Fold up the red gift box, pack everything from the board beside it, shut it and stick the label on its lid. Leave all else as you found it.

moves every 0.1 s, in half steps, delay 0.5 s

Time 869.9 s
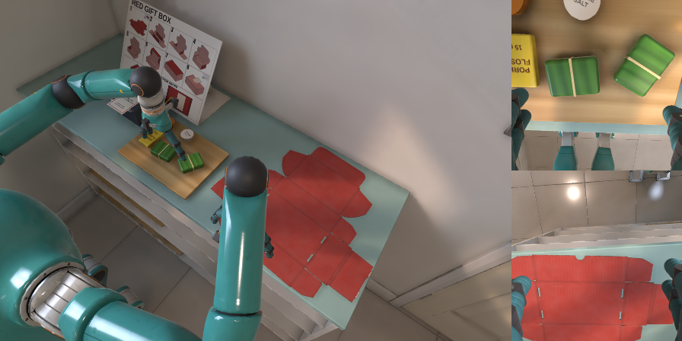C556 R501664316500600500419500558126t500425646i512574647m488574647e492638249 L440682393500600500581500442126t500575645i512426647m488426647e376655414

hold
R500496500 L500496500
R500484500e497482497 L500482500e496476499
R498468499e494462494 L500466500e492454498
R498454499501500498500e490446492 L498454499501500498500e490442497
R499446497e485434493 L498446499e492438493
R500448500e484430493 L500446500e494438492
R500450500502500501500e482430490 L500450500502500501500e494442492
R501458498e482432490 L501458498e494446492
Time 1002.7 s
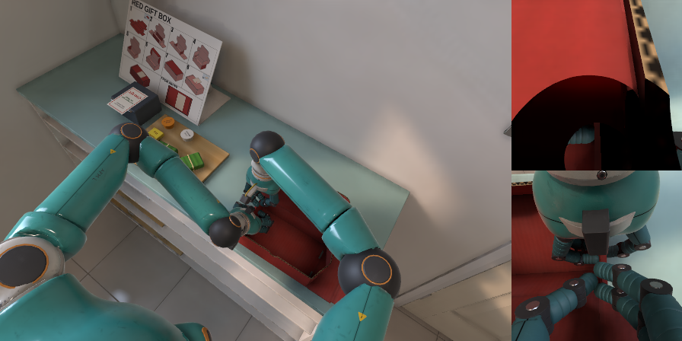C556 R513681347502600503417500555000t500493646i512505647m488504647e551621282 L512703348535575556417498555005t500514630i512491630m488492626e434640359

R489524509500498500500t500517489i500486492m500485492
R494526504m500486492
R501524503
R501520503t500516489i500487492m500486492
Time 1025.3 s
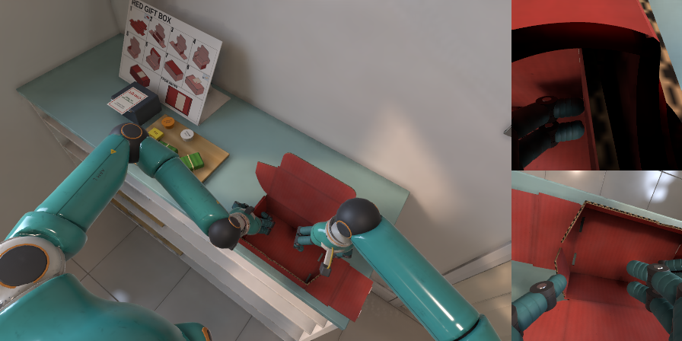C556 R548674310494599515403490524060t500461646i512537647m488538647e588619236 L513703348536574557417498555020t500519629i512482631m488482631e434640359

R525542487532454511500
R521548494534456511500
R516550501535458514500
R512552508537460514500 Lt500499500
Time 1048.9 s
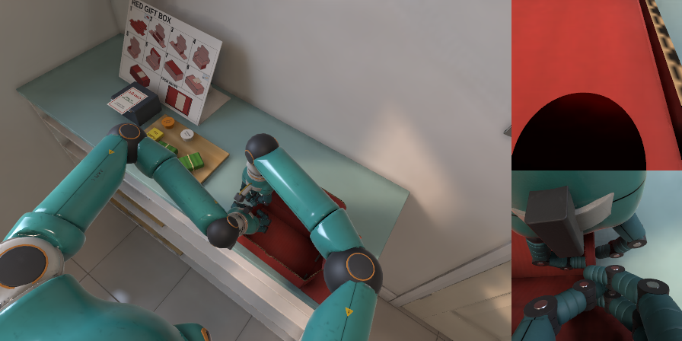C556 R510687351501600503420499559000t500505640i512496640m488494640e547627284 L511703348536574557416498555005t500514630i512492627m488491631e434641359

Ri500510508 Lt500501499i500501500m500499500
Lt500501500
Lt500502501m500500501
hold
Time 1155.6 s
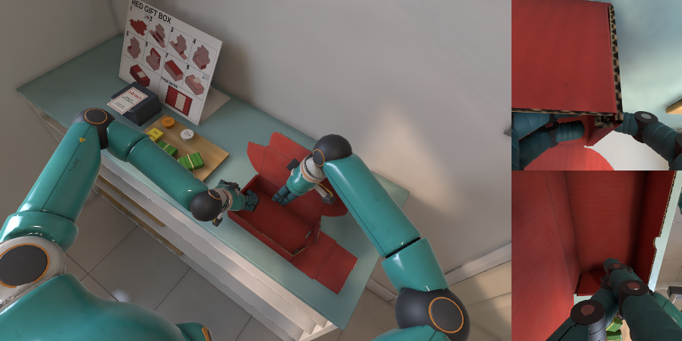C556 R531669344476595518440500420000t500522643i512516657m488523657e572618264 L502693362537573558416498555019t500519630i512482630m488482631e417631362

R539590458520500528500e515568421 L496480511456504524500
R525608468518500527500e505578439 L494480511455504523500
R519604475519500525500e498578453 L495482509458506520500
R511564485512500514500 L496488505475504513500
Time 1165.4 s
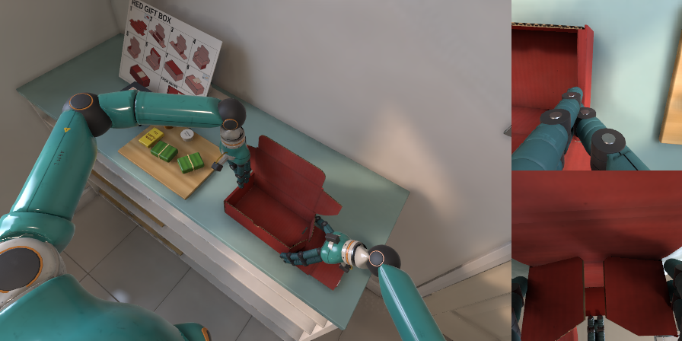C556 R543700329438563546440499420126t500424645i512573646m488575646e587651229 L496684368508600495420510560000t500479644i512477658m488477657e418622362

Lt500484489i500523494
L492524506i500525493m500520496
L492526506i500526493m500519496
Rt500502501 L494522506t500485490i500521495m500512498
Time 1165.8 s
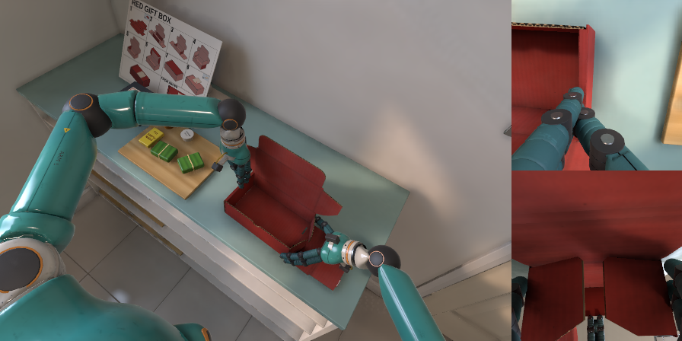C556 R543700329438563546440499420126t500423645i512573646m488575646e587651229 L497684368509599494421510560000t500479644i512478658m488478657e418622362

Rt500497499i500504499m500503499 Li500513498m500507499
L499502497t500485490i500511498
Ri500503499 Li500510499m500508499
hold
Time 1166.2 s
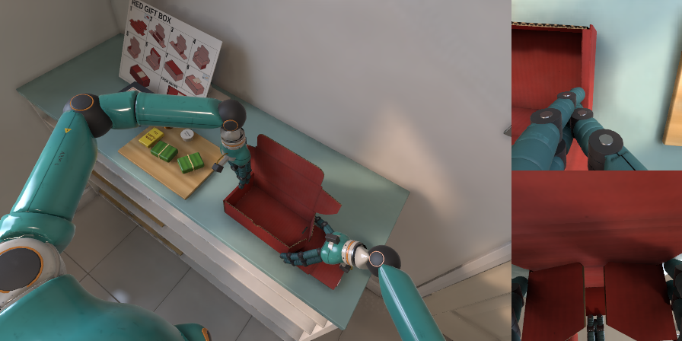C556 R543700329438563546440499420126t500424645i512573646m488575646e587651229 L497685368508599494420510560000t500478643i512480657m488478658e418623362

hold
Li500511498
R503500499 L506502496i500513498m500509499
R511494497496498494500 L535510469503500505500
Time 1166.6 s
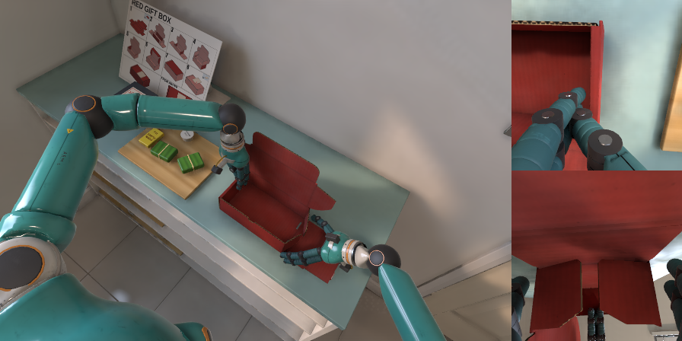C556 R544700329438563546440499420126t500423645i512576646m488576646e587650229 L496688369507600495420508560000t500478643i512480657m488477657e418623362

R521486494493498489500 L563518443507498511500i500511498m500509499e578502494
R523482493492498487500e508462507 L564526439507498511500m500508499e581504491
R521486492491500489500 L547532454506498508500
R511488497494500492500 L523534476i500512498
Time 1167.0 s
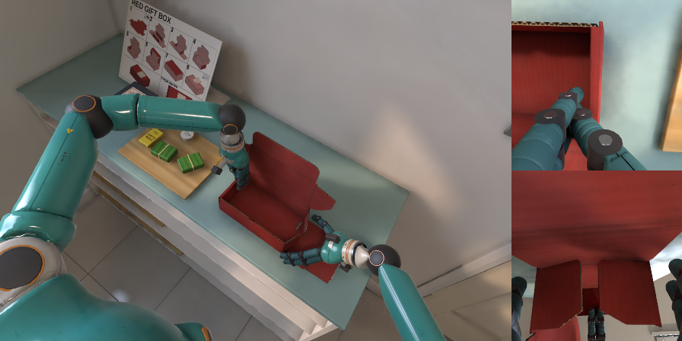C556 R544700329438563546440499420126t500422644i512577645m488577645e587650229 L495688369507600495420508560000t500477643i512478657m488477658e418623362

R503498499 L509534492m500509499
L502530501
L500526500
L498524499
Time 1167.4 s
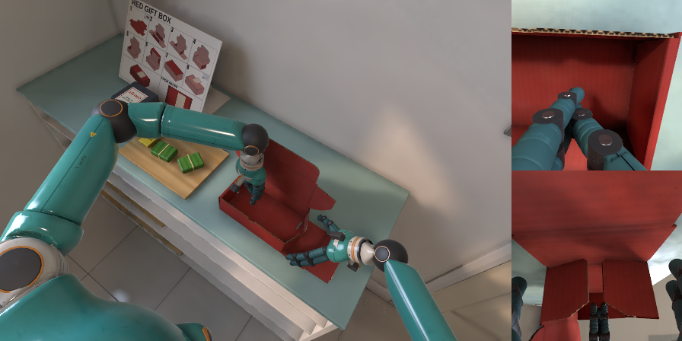C556 R548697328442570542441500419126t500422644i512577645m488577645e588646229 L507693358500600499419501559000t500477643i512479657m488476658e431624361

L498522499
L498522499
Lt500486490
hold
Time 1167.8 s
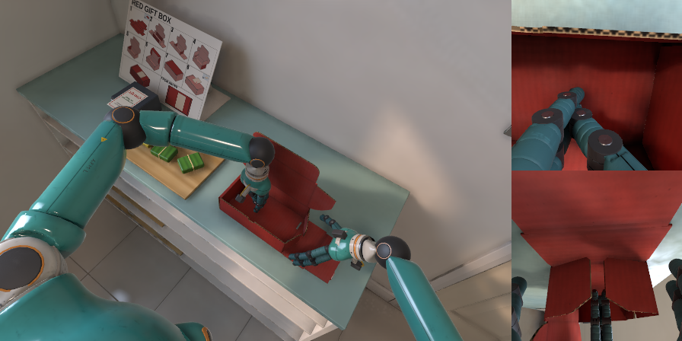C556 R549696327444572541441500419126t500422644i512577645m488577645e589643230 L509699356499600500419500559000t500477643i512479657m488476658e436628360

L496522501m500509499
Lm500511498
hold
Lm500509499
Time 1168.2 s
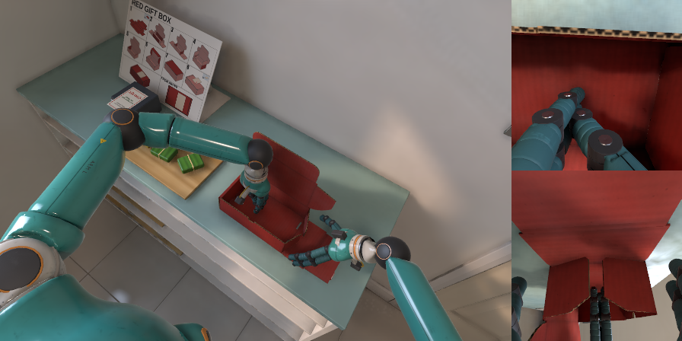C556 R548696327444572541441500419126t500422644i512577645m488577645e589643230 L509700356501600500419501559000t500477643i512479657m488477657e435629360

R503498503
hold
Lm500508499
Lm500507499
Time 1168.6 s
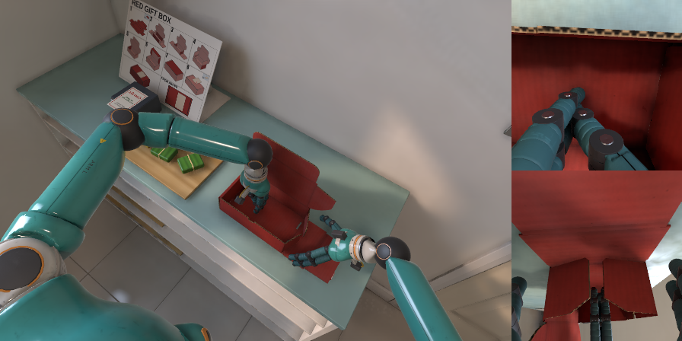C556 R549697327444572541441500420126t500422644i512577645m488577645e589643230 L509700356502600499419502559000t500478643i512480657m488477657e435629360

Lm500508499
hold
Rt500501500i500499500m500499500
Rt500502501i500498501m500498501
Rt500503501i500497501m500497501
Ri500498501
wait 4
R499502502t500509500i500491500m500491500
R499502504t500513500i500487500m500487500
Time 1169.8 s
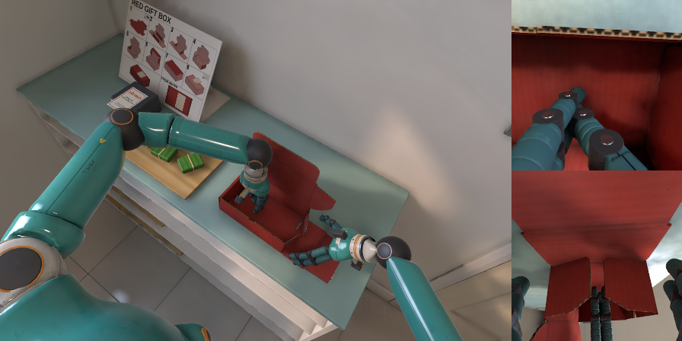C556 R549696327444572541441500419126t500425645i512574646m488574646e589643230 L509700356502600499419502559000t500478643i512480657m488477657e435629360

R496502505t500512500i500488500m500488500
R496500505498500499500t500508500i500489500m500489500
R496498505t500506500i500488500m500488500
R494498506t500506500i500488500m500488500
R494500506499500497500t500506500i500489500m500490500
R491500510t500507500i500495500m500495500
R482500515499500497500t500508500i500496500m500496500
